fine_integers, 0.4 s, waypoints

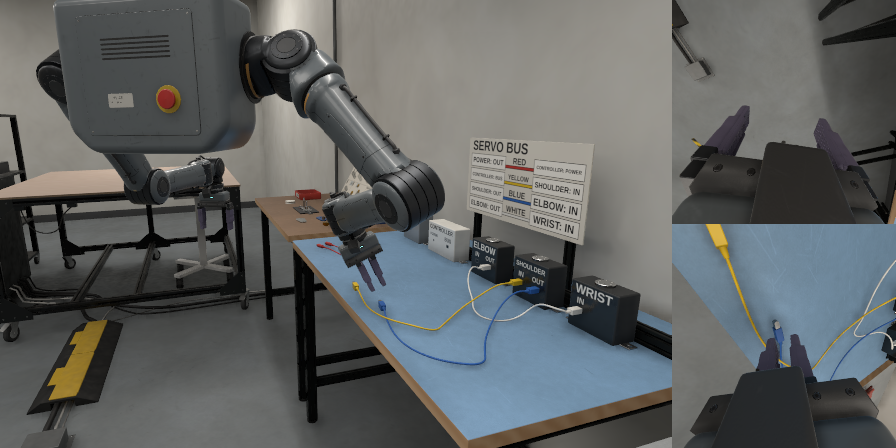R 232 -382 866, 7 -41 -91, 33 -85 41, 20. L 611 238 901, 0 0 -100, 0 -100 0, 94. Base. Camera -817 -509 1263, 95 21 -23, 21 -98 -1
23161,-38197,86577,26720,4810,-89,1992,61122,23847,90148,31414,2,3,9400,0,0,0

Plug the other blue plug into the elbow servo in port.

21889,-38761,82257,26743,4689,-125,1992,61128,23845,90158,31414,1,3,9400,-2,1,-2
